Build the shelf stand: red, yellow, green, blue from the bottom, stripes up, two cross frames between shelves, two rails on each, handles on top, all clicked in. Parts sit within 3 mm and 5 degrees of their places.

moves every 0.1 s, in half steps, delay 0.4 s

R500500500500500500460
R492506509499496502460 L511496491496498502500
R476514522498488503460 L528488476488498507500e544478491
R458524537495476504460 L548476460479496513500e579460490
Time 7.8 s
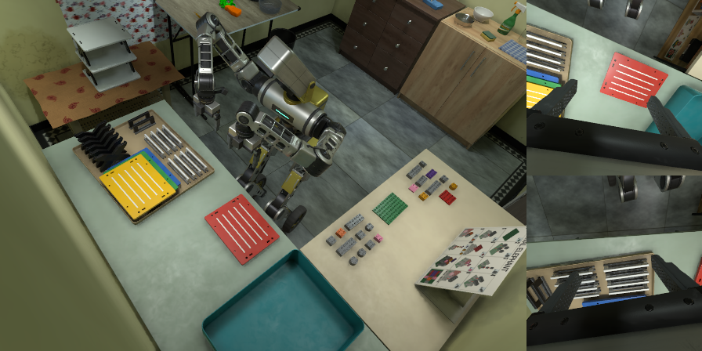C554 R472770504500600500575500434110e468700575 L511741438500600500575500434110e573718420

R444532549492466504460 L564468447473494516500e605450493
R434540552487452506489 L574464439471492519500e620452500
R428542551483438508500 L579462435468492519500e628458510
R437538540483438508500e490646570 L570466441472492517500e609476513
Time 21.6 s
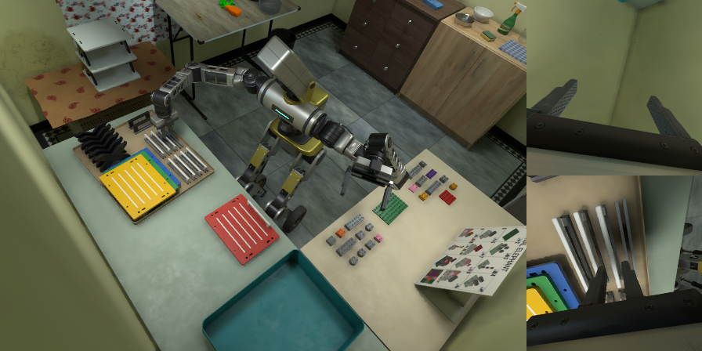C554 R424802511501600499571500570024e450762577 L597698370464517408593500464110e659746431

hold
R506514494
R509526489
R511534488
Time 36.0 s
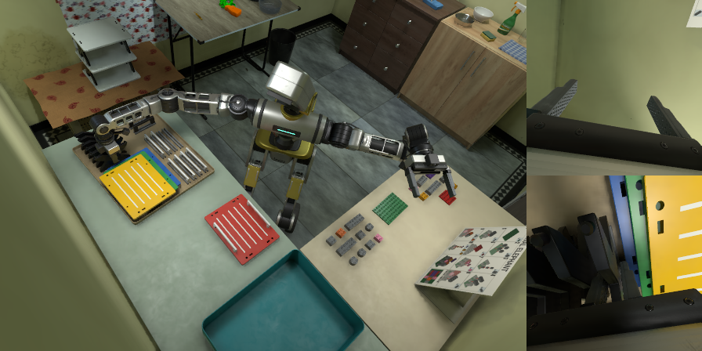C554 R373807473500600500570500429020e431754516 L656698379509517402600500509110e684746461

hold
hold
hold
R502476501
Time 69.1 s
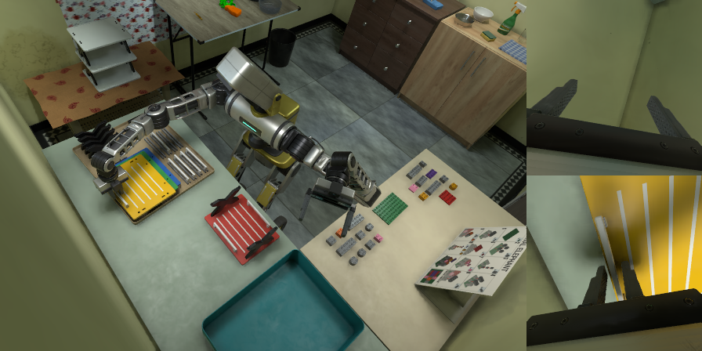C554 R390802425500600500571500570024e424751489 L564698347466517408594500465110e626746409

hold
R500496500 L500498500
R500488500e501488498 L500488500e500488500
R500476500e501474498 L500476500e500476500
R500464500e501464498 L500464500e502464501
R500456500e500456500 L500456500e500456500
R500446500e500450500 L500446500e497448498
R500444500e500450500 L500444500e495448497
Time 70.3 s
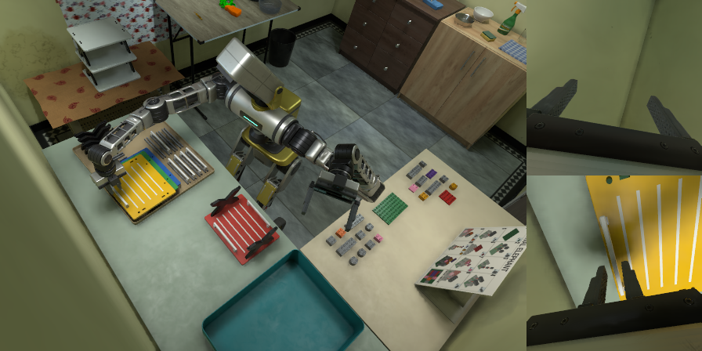C554 R390791425500600500571500570024e424741488 L564688347466517408594500465110e625736409

R500456500e500458500 L500458500e500458500
R500460500e500460500 L500460500e500460500
R500460500e500460500 L500460500e500460500
R500462500e500460500 L500462500e502460501
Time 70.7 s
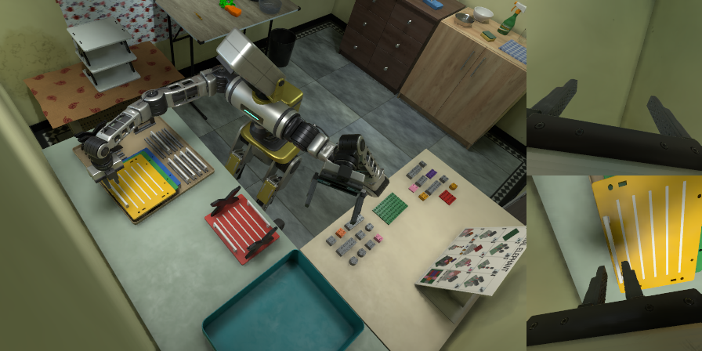C554 R390782425500600500571500570024e424731488 L564678347466517408594500465110e625726409

R500458500e500456500 L500458500e500458500
R500458500e500458500 L500458500e500458500
R500458500e500458500 L500458500e500458500
R500462500e500460500 L500460500e502460501
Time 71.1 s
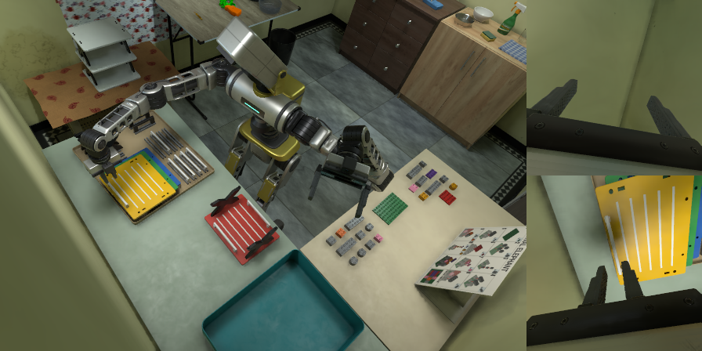C554 R390773425500600500571500570024e424723488 L564669347466517408594500465110e625718409

R500468500e500462500 L500468500e505466503
R500480500e500474500 L500480500e504478505
hold
hold
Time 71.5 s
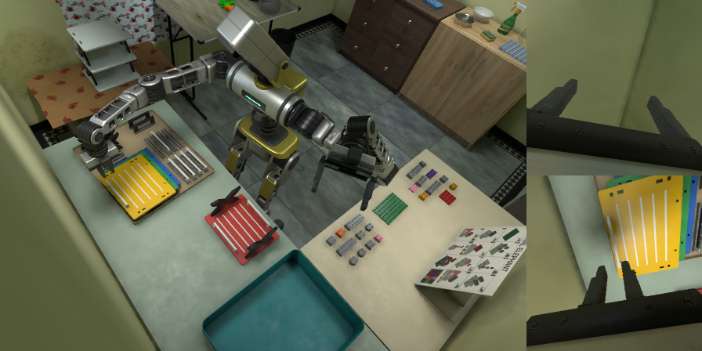C554 R390764425500600500571500570024e424714488 L564660347466517408594500465110e625708409

hold
hold
hold
R507506522502500501500
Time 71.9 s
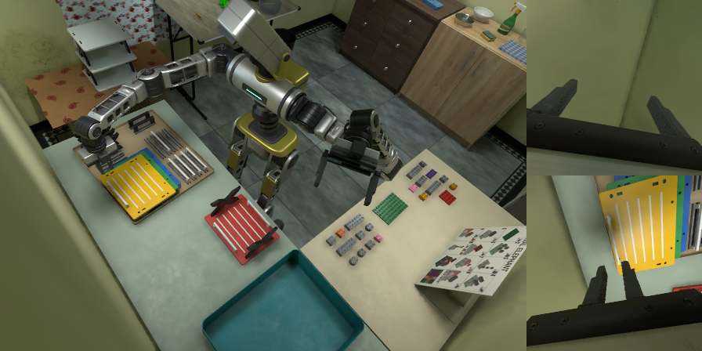C554 R390759425500600500571500570024e424708488 L564656347466517408594500465110e626703409

R517516547503500502500
R523526573504500505500
R529532586506500506500
R533536594510500507500
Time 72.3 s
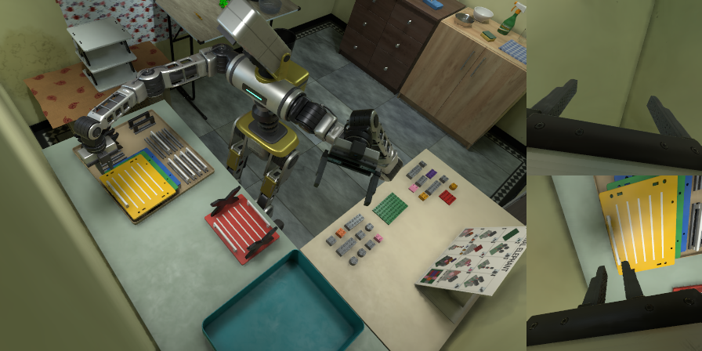C554 R390759425500600500571500570024e424708488 L564656347466517408594500465110e626704409

R533538594512500508500e479512587
R532538596512500511500
R531538598514500512500
R531538598516500513500
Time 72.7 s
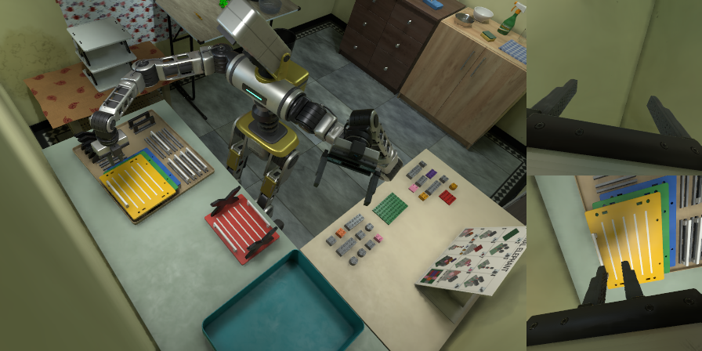C554 R395765441496600503571501570024e415713507 L564656347466517408594500465110e626703409

R531538595517500514500
R531538595516500513500
R531536595516500513500
R531536595514500512500
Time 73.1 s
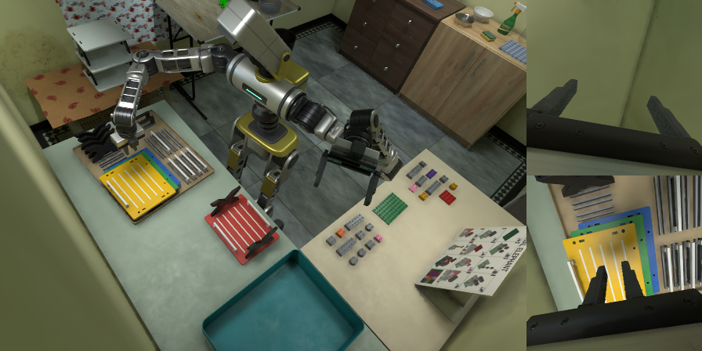C554 R402773461487598512571501570024e412716525 L564656347466517408594500465110e626703409

R532536593511500509500
R532536593509500508500
R530540589508500506500
R526552573507502504500
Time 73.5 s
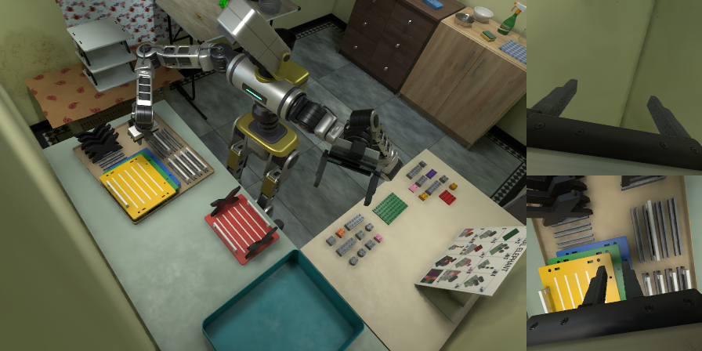C554 R408781481477595523571501570024e412718538 L564656347466517408594500465110e626703409

R520560554505502503500e507506522
R512556529
R502544511
R502524501
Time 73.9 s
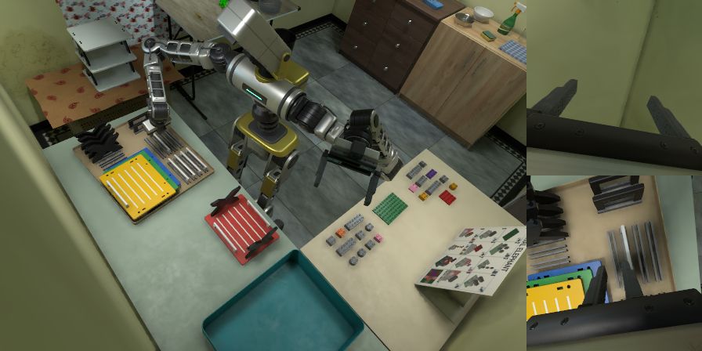C554 R415789501471592528571500570024e415719551 L564656347466517408594500465110e626703409

R500508500
hold
R500500500
R500502500
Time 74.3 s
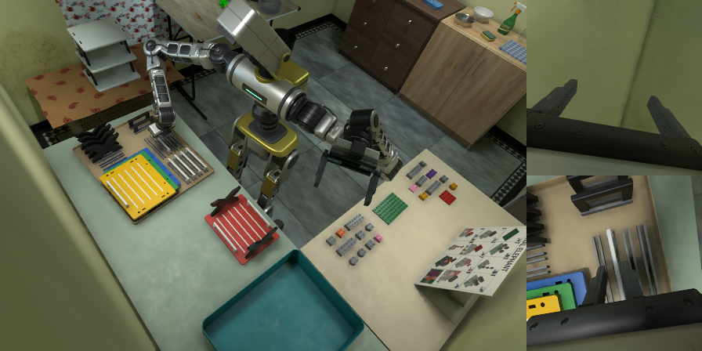C554 R417800506471591530572500570024e416721554 L564656347466517408594500465110e626703409

R500514500
R499528502500498500500
R499538502
R498540503
R499534502
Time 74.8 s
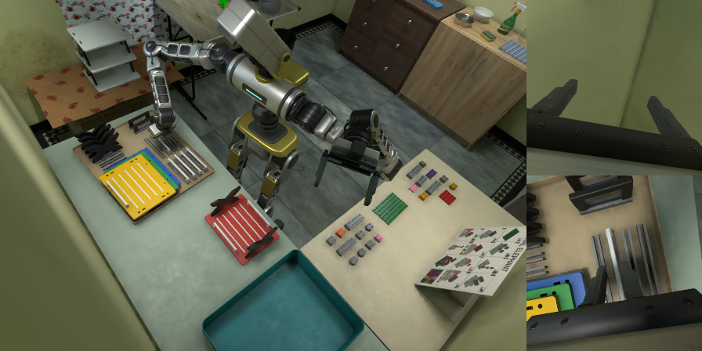C554 R417801506471591530572500570024e416721553 L564656347466517408594500465110e626703409

R499528502
R499516502
hold
hold
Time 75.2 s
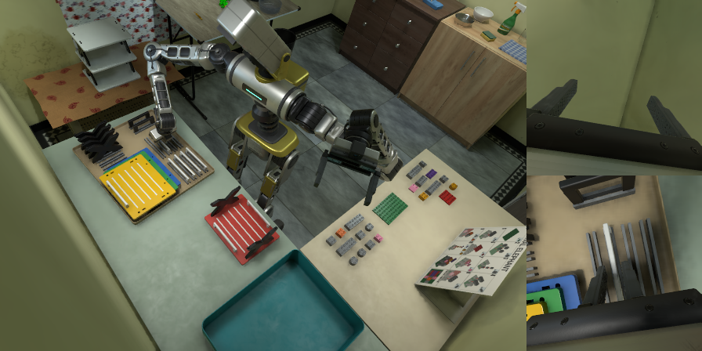C554 R416809507470591530571500570024e416724552 L564656347466517408594500465110e626703409

R500498500500500500476
hold
hold
hold
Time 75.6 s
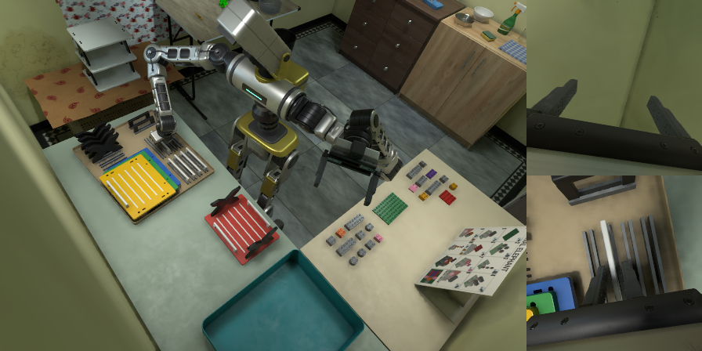C554 R416812507470591530571500570024e416726551 L564656347466517408594500465110e626703409

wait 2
R500480500
R500456500
R500432500
R499420494
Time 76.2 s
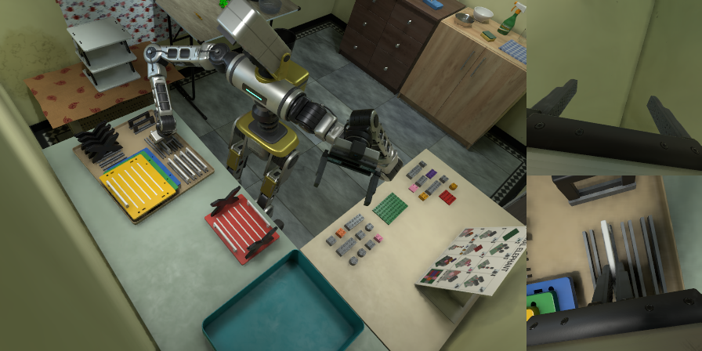C554 R416812507470591530571500570007e416726551 L564656347466517408594500465110e626703409

R493424474
R488440449
R484468422e482502433
R484490408
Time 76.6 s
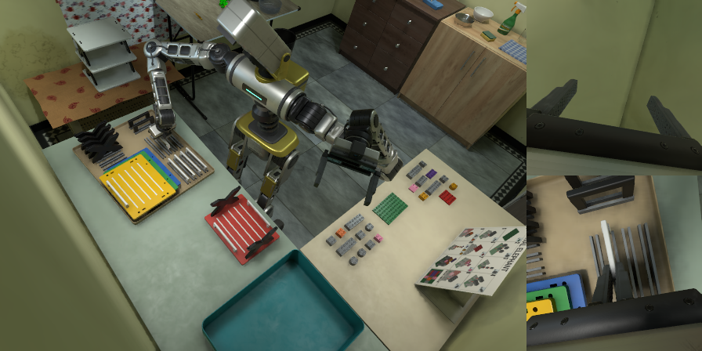C554 R416801507470591530571500571007e416722554 L564656347466517408594500465110e626703409

R489500401
R499502401
R509500403
R520500405
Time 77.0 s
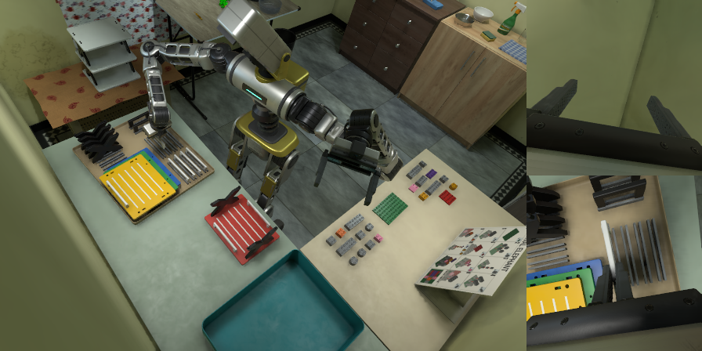C554 R414791495470591530571500570007e414720548 L564656347466517408594500465110e626703409

R529500409
R531504417
R524512439
R513518463
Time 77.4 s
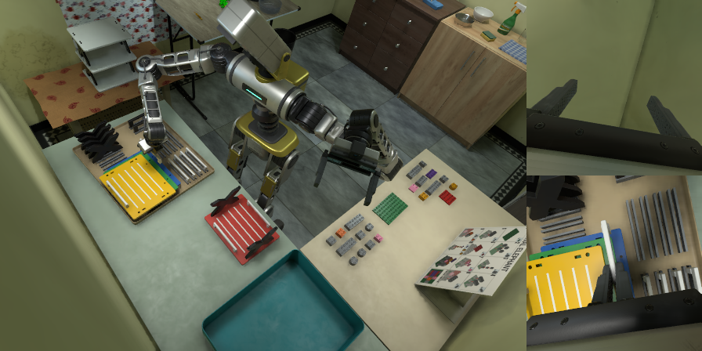C554 R414791474471591530571499570007e413724528 L564656347466517408594500465110e626703409

R507514483
hold
hold
hold
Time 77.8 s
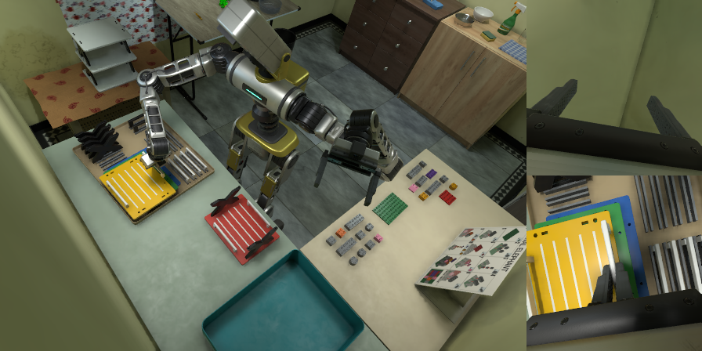C554 R420792458470591530571500570007e417727511 L564656347466517408594500465110e626703409

R500506500
R500512500
R503516499502500501500
R503516499
R501514498
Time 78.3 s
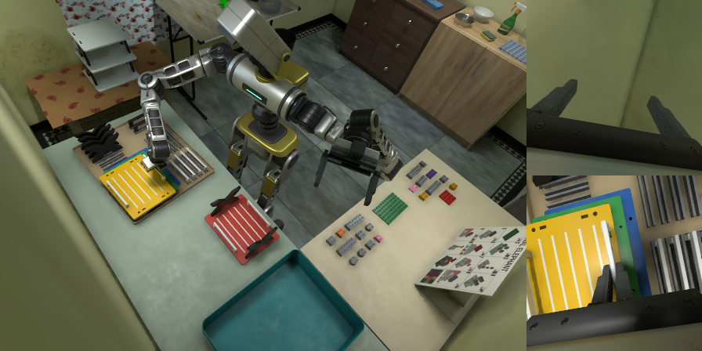C554 R420793457470591530571500570007e418728508 L564656347466517408594500465110e626703409

R501510498
R500508500
R500510500
R500510500
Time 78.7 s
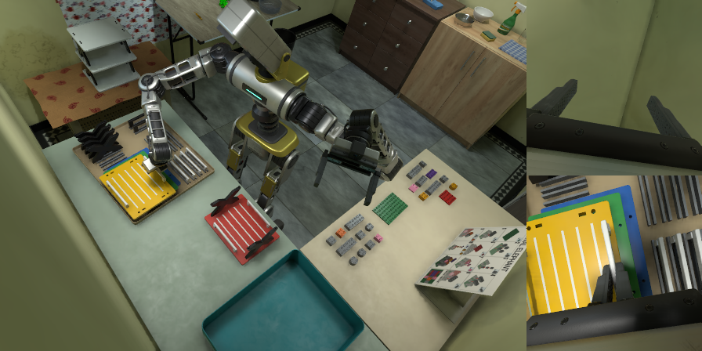C554 R421796457470590531571500570007e419730508 L564656347466517408594500465110e626703409

R500510500
R500512500
R500514500
hold
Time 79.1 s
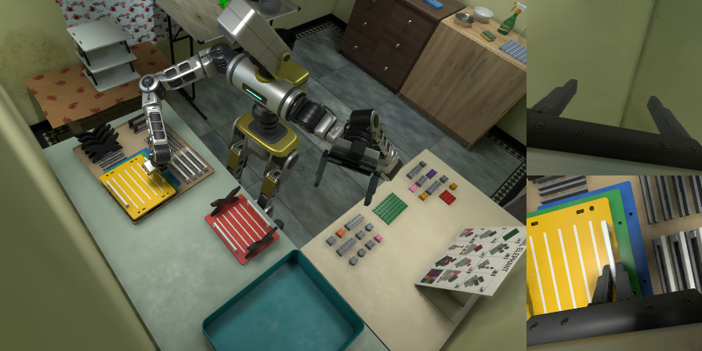C554 R421799457470590531571500570007e419731507 L564656347466517408594500465110e626703409

R500502500
hold
L500500500
hold
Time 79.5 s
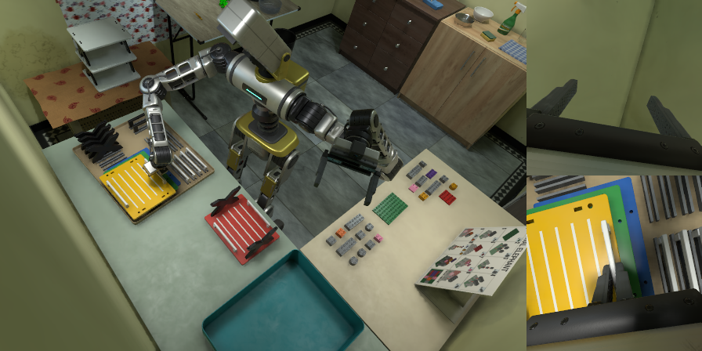C554 R421801457470590531571500570007e420732507 L564656347466517408594500465110e626703409

R500504500
R500504500e499496497
R500506500e499496497
R500508500
R500510500
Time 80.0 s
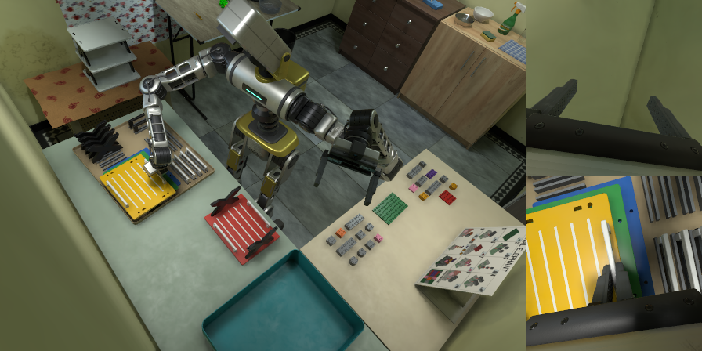C554 R421801457470590531571500570007e420732507 L564656347466517408594500465110e626703409

hold
hold
R498500499500500500500
hold
hold
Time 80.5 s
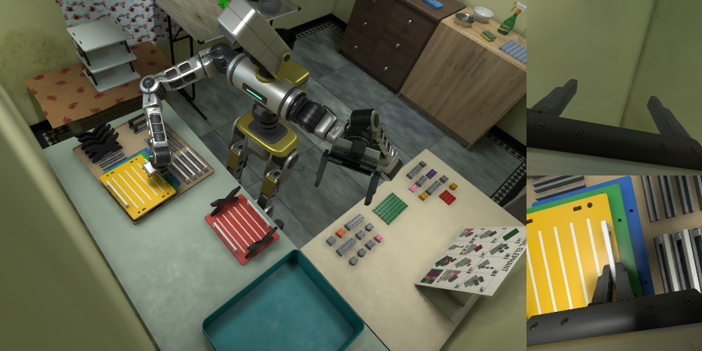C554 R421801457470590531571500570007e420731507 L564656348466517408594500465110e626703409

hold
R500502500500500500515
R500502500500500500513
hold
hold
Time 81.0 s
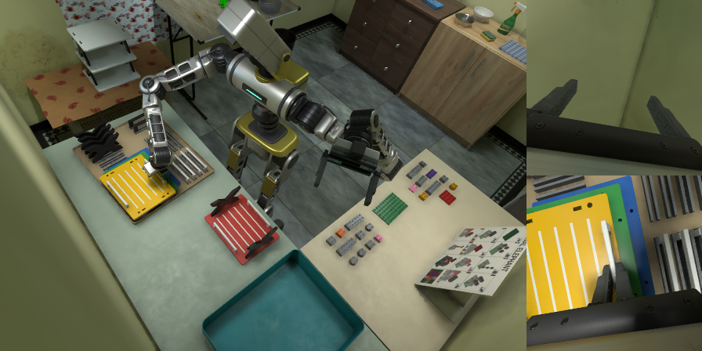C554 R421801457470590531571499570007e420731507 L564656347466517408594500465110e626703409

R500498500
R500484500
R499464502499500502500
R488440511499502502500
R475422524498504499500
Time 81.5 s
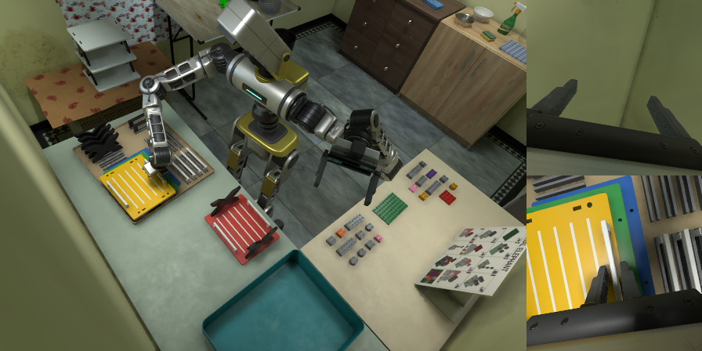C554 R421801457470590531571499570020e420731507 L564656347466517408594500465110e626703409

R455428539494516494500
R437452554486532488500
R427478562478546486500
R424494564474554485500
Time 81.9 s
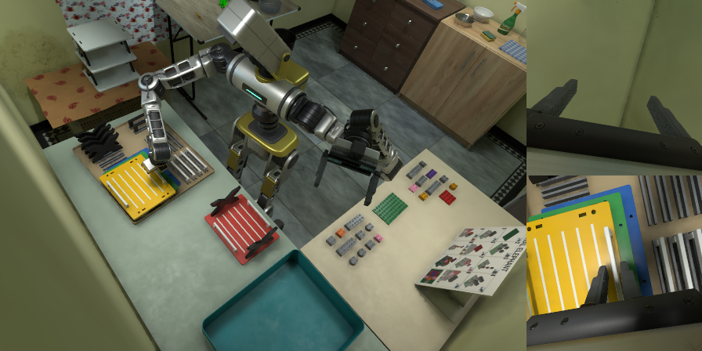C554 R420794457470590530571500570020e418728509 L564656347466517408594500465110e626703409

R422502563468560486500
R424504560464566488500e504482599
R424502557461570493500
R424502553459572497500
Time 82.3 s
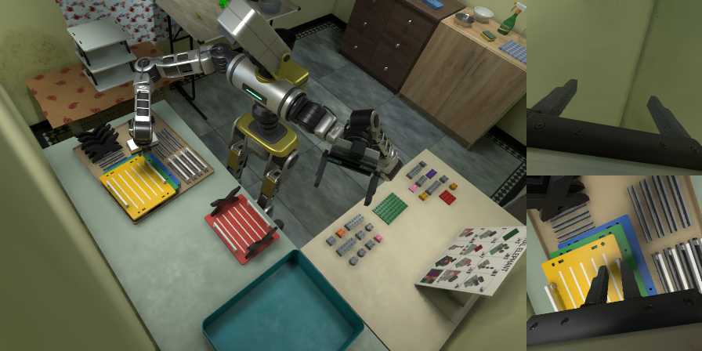C554 R408783468482595526584501554020e413722525 L564656347466517408594500465110e626703409

R420500555459572504500
R415500556461572508500
R411498558465566513500
R409498562468558515500
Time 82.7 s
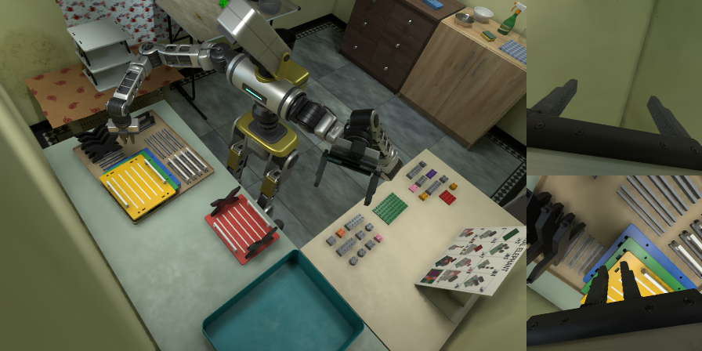C554 R391783481498600505600501508020e414719546 L564656347466517408594500465110e626703409

R412498564476548515500
R417500563482540512500
R432500551488528511500
R448500538493518507500
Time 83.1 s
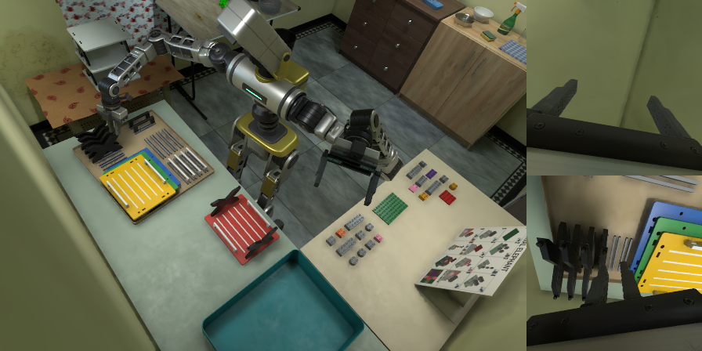C554 R373784493489597479590501457020e418715563 L564656347466517408594500465110e626703409

R471500522495510504500
R490500508
hold
hold
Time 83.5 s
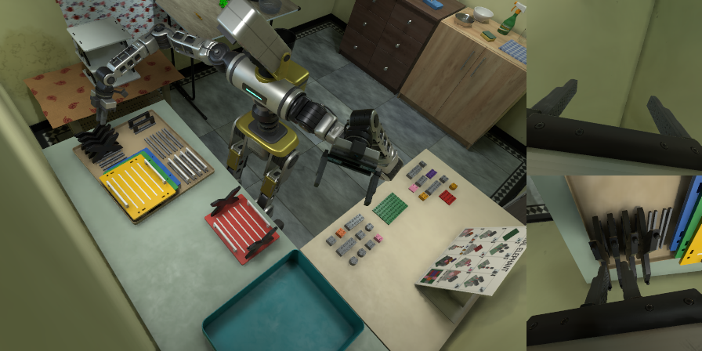C554 R356783505473592471573500432020e421713569 L564656347466517408594500465110e626703409

hold
hold
R494514491
R485530483
R477544477
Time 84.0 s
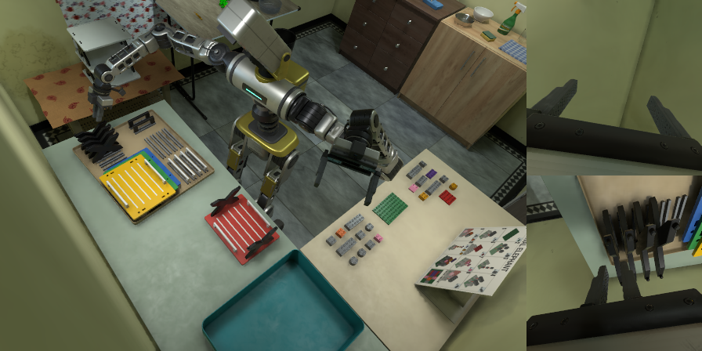C554 R352783508470591470570500429020e422713569 L564656347466517408594500465110e626703409

R475548476502500501500
R478546478e484528456
R482544483e486522460
R484542484
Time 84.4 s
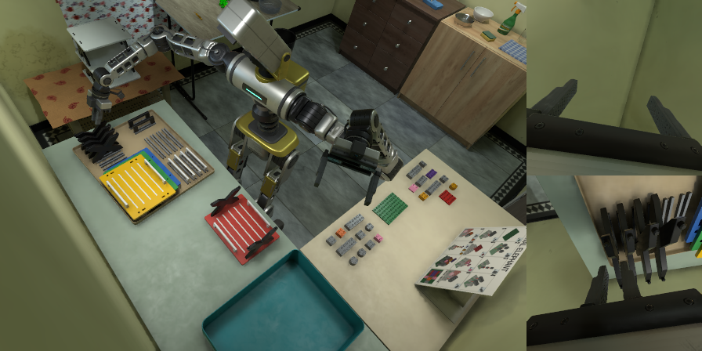C554 R350787506470591470570500429020e420715566 L564656347466517408594500465110e626703409

R487542487
R489536488
R491528492
R494516494
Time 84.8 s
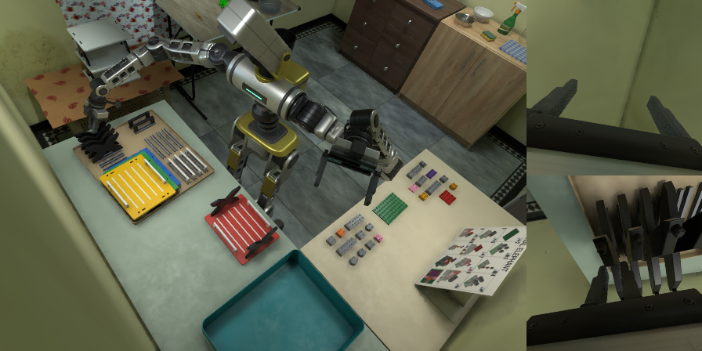C554 R345797502470591471570500429020e417721557 L564656347466517408594500465110e626703410

hold
R500500500
R499500502500500500480
hold
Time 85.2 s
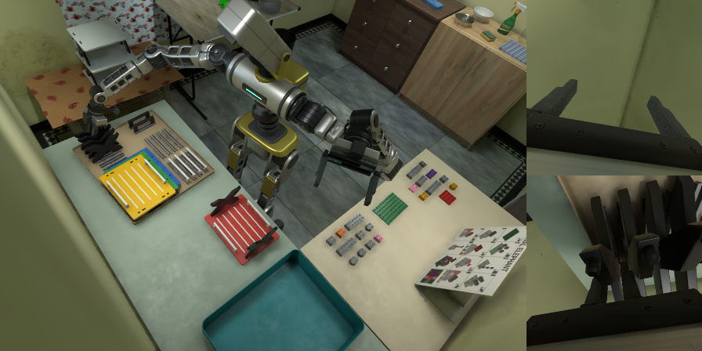C554 R343804499470591471570500429020e416726551 L564656347466517408594500465110e626703409

hold
hold
hold
hold
